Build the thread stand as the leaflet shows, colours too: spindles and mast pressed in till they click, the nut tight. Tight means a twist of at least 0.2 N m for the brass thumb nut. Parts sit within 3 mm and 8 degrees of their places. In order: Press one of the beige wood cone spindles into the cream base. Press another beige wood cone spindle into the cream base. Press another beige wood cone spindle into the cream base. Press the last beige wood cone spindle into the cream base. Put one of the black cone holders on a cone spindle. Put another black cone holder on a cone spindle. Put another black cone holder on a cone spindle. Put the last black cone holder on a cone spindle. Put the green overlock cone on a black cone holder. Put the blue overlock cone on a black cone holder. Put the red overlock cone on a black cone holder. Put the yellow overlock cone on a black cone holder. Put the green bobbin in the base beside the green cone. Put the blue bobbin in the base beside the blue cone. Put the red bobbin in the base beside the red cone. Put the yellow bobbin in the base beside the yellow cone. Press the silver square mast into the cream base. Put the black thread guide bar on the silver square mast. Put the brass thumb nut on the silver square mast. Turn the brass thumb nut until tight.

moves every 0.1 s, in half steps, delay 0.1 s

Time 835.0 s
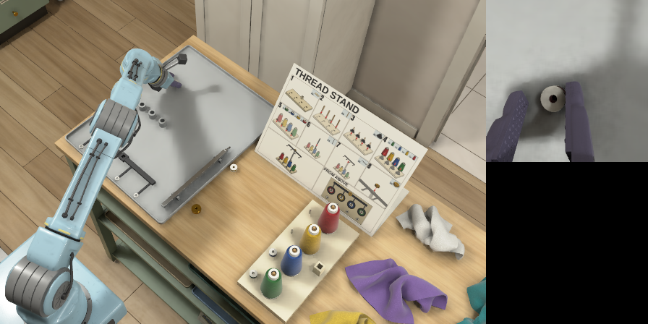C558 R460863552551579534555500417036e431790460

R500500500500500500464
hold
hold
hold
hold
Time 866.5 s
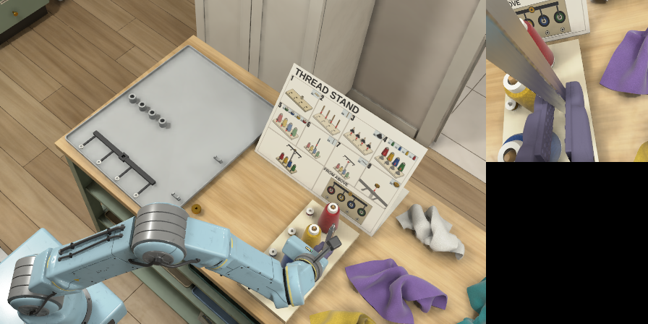C558 R561827396557550566576500435011e470749368

R500498500
hold
hold
R500500500500500500527
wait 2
R500500500
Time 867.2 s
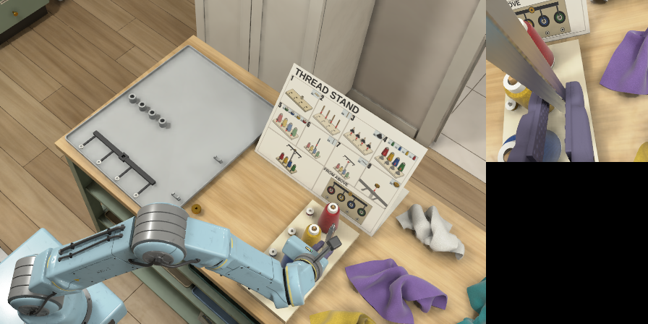C558 R561827396557550566576500435021e470749367

hold
hold
R497496494
R491488483
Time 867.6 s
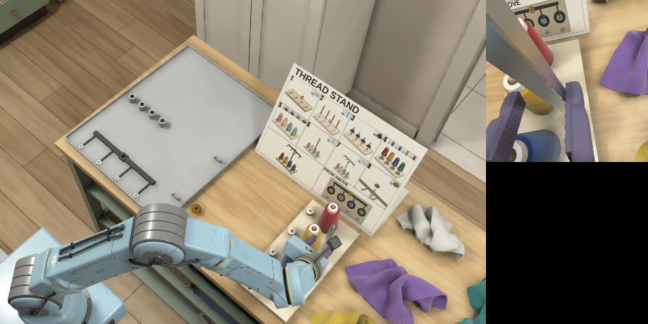C558 R561827396557550566576500435038e470749368

R483480472
R476474467
R470474477498498500500
R465478494498494502500
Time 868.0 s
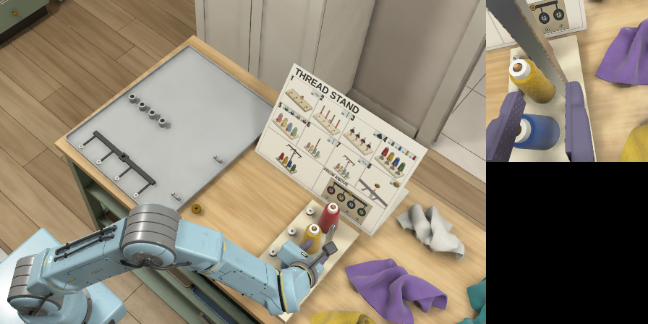C558 R557822390557550566576500435038e467746365

R454488514496488503500
R443502536494482503500
R432512554495478505500
R421518563493474507500
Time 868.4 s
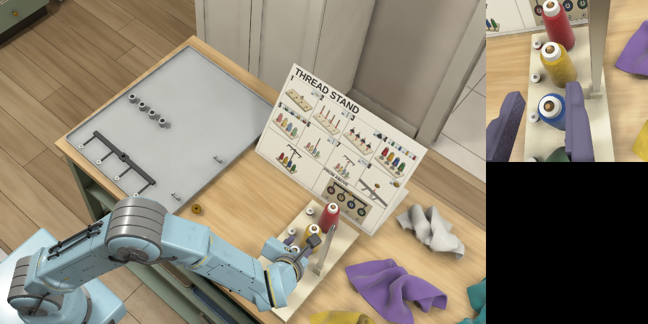C558 R546821395548553569582500443038e461740366

R418520566491472506500
R416522566491470506500
R412522569490470504500
R412522567490470504500
